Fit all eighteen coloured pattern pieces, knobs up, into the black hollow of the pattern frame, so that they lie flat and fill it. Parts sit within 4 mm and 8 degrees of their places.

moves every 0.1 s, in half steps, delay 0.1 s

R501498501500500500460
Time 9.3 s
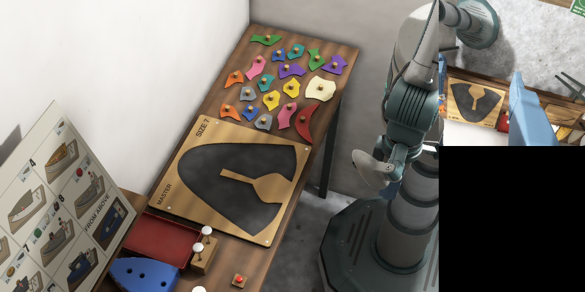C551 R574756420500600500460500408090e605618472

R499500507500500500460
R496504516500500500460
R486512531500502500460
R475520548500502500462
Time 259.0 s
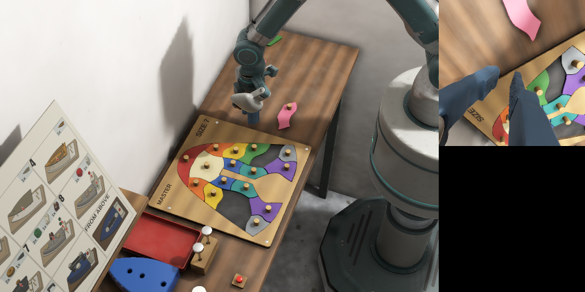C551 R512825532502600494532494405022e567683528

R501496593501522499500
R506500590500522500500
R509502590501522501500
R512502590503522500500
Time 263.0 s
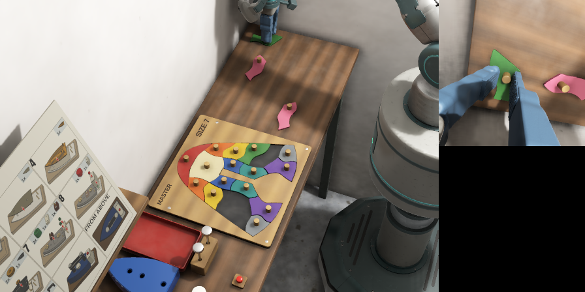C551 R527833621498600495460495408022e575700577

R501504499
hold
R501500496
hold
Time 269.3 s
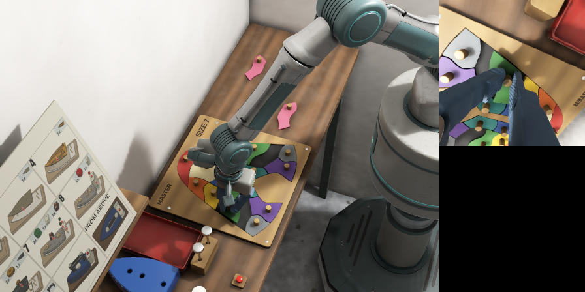C551 R493829462492600503405492530013e559697487

hold
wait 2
R504496504
R503496506
hold
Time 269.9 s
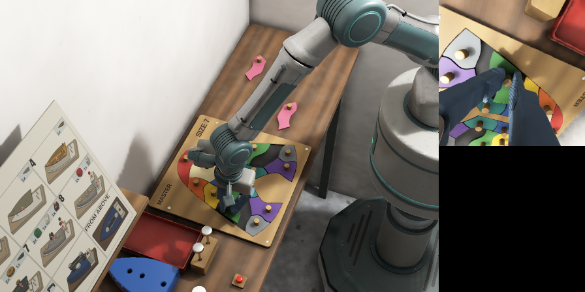C551 R493829462492600503405492530013e560697487

hold
hold
R504498501
R507498501500500503500
R506500500499500504500
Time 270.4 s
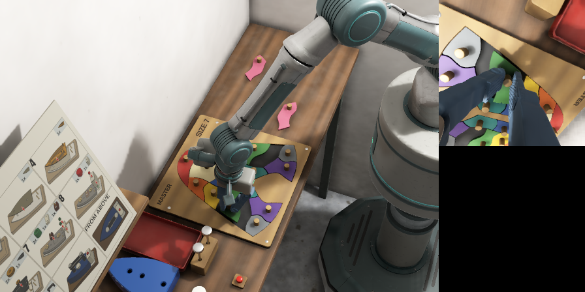C551 R493829463492600503405492530013e560697488

R503502500
R503504503
R503506503
R503506503
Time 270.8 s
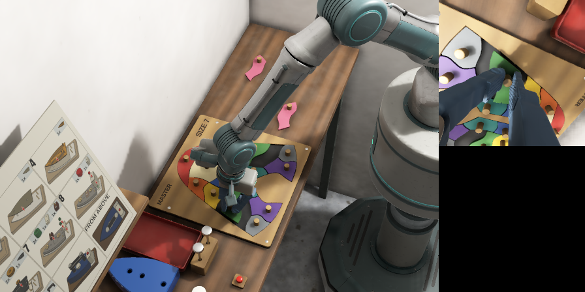C551 R493831463491600502405490530013e560697488

R503506503
R503502503
R500500506
R496498507
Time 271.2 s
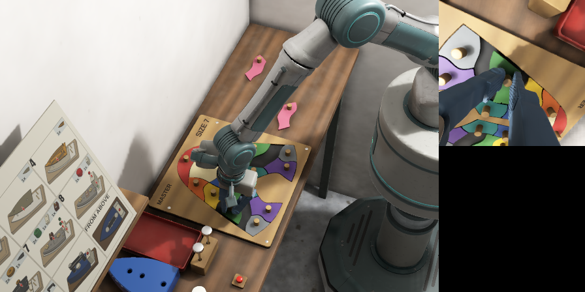C551 R493832463491600502405490530013e559698487

R494498506
R496498504
R496498504
R494496503
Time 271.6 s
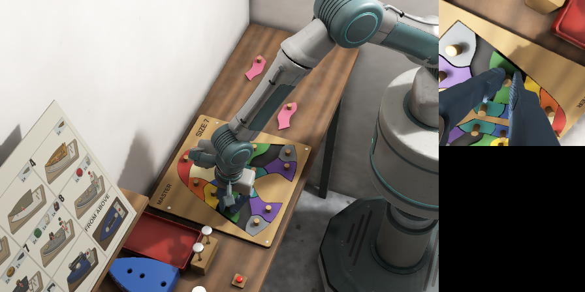C551 R492833464491600502405491530013e558698488

R496496501
R497496503
hold
R500496503
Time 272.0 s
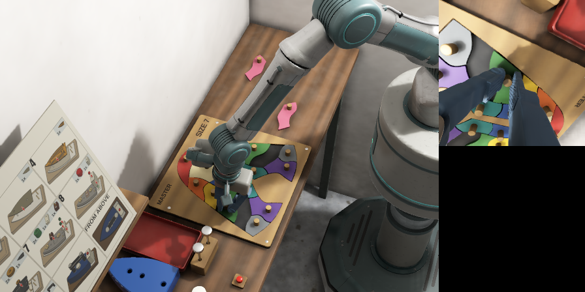C551 R491833465491600502405490530013e558699488

R500498503
R500498503
R500496503
hold
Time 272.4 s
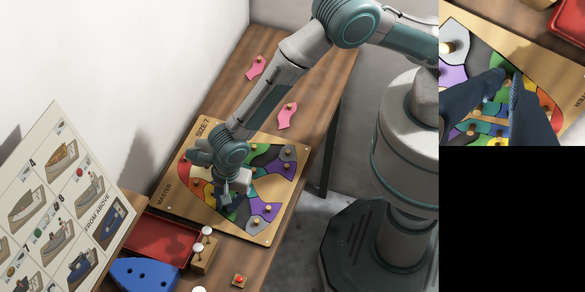C551 R490833465491600502405490530013e557699489

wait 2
R503498500
R501500499500500500515
R501498499500500500507
R501498501
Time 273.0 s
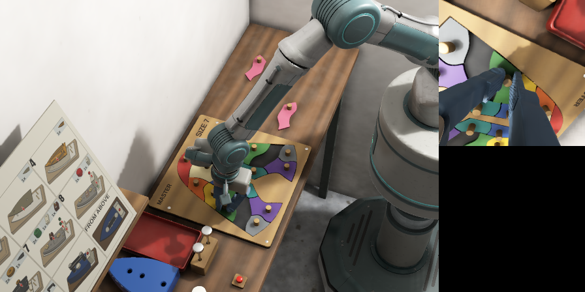C551 R490833465491600502405491530013e557699488

hold
hold
R501494501
R500492500
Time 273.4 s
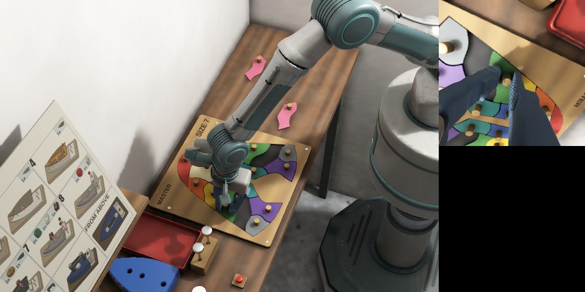C551 R490833465491600502405491530020e557699488

R501484501
R504476501
R504468501
R504468499
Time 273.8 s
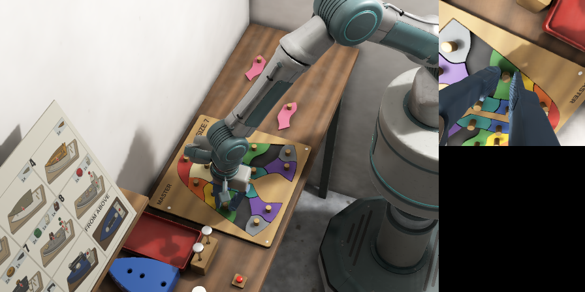C551 R490829465491600502405490530020e558698489

R503478500
hold
R501498501
hold
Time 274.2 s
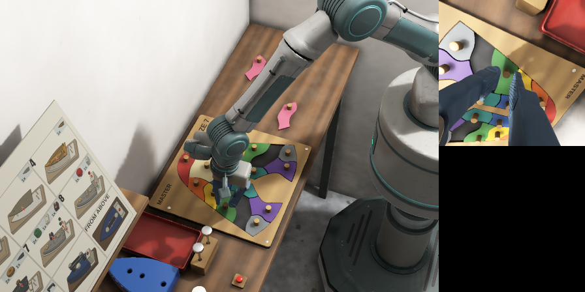C551 R490826465491600502405490530020e560695490

R503496503500500500505
R504490513
R504484527500504500500
R503488548500508500497
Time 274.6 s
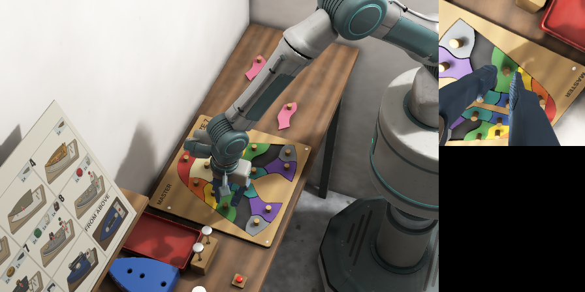C551 R490825467491600502405491530025e560695490

R500494565500510500500
R499496583500514500500
R501496593500516500500
R505496598500516500500
